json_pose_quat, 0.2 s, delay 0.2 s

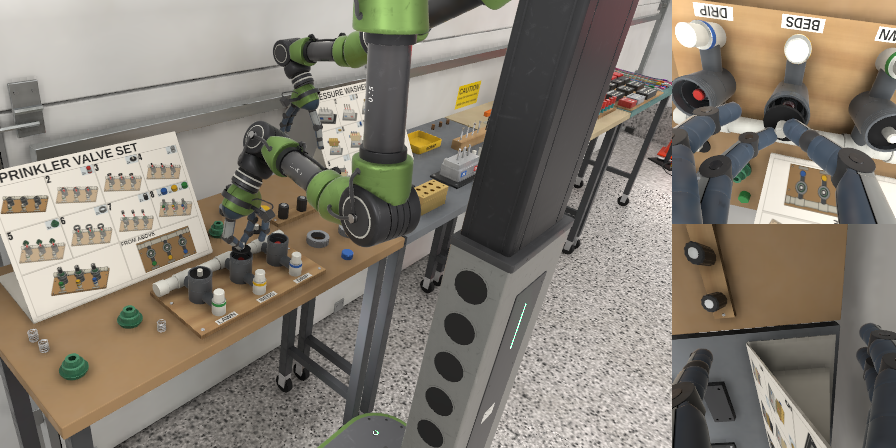R 643 -224 171, 0 0 -100, 100 0 0, 126, tips 0 -75 146, 12 74 147, -12 74 147. L 376 213 111, 9 -12 -99, -3 99 -13, 20, tips 0 8 145, 12 -45 147, -12 -13 148. Camera -433 893 792, 55 -67 -50, -73 -67 11
{"right": {"position": [0.643, -0.224, 0.171], "rotation": [0.001, -0.707, -0.707, 0.001], "gripper": 0.126, "thumb": [0.000, -0.075, 0.146], "index": [0.012, 0.074, 0.147], "middle": [-0.012, 0.074, 0.147]}, "left": {"position": [0.376, 0.213, 0.111], "rotation": [0.043, -0.018, 0.997, -0.062], "gripper": 0.020, "thumb": [0.000, 0.008, 0.145], "index": [0.012, -0.045, 0.147], "middle": [-0.012, -0.013, 0.148]}}

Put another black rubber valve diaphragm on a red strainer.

{"right": {"rotation": [0.000, -0.707, -0.707, 0.000]}, "left": {"position": [0.377, 0.214, 0.106], "rotation": [0.043, -0.017, 0.997, -0.064], "gripper": 0.005, "thumb": [0.000, 0.002, 0.142], "middle": [-0.012, -0.003, 0.145]}}
